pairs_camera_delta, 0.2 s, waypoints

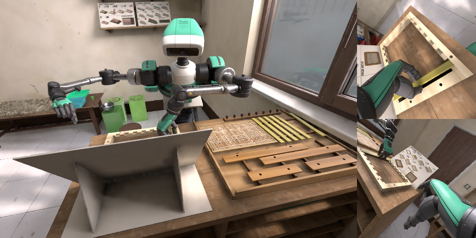R -495 11 764, 37 92 11, 57 -13 -81, 72, tips 15 -12 123, 15 105 124, 6 44 74, -10 40 66, -21 39 60. L -34 87 744, 33 82 48, 93 -37 -1, 17, tips 15 -31 124, 24 -62 126, 6 -63 125, -10 -42 57, -21 -41 52. Base. Camera 476, -4 -87 -49

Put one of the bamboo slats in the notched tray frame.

R: position x=+0 y=+0 z=+0 grip=-1 thumb thumb_x=+0 thumb_y=+0 thumb_z=+0 index index_x=+0 index_y=+0 index_z=+0 middle middle_x=+0 middle_y=+0 middle_z=+0 ring ring_x=+0 ring_y=+0 ring_z=+0 little little_x=+1 little_y=+0 little_z=+0 | L: position x=-1 y=+1 z=+2 rotation rx=+1.1 ry=-0.5 rz=-0.2 grip=-15 thumb thumb_x=+1 thumb_y=-7 thumb_z=-2 index index_x=+0 index_y=+3 index_z=-1 middle middle_x=+0 middle_y=+3 middle_z=-1 ring ring_x=+0 ring_y=+1 ring_z=+2 little little_x=+1 little_y=+1 little_z=+2 | base forward=+0 left=+0 turn_left=+0.0
